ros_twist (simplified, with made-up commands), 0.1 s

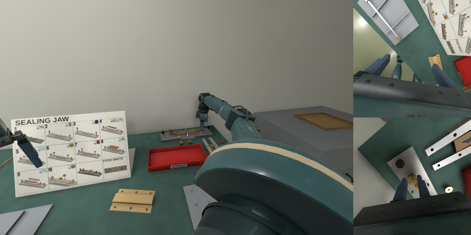R 378 -709 882, -1 0 -100, -54 84 1, 26. L 479 43 1088, 0 0 -100, 0 -100 0, 110. Base. Head -51 28. Camera 86 -71 1316, 55 -69 -47, -78 -63 0

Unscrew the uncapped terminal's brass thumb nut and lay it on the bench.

right_twist: {linear: {x: 0.000, y: 0.000, z: 0.000}, angular: {x: 0.00, y: 0.00, z: 0.00}}
right_gripper: {position: 0.019}
left_twist: {linear: {x: 0.000, y: 0.000, z: 0.000}, angular: {x: 0.00, y: 0.00, z: 0.00}}
left_gripper: {position: 0.110}
cmd_vel: {linear: {x: 0.000, y: 0.000}, angular: {z: 0.00}}
head: {pan: 0.00, tilt: 0.00}
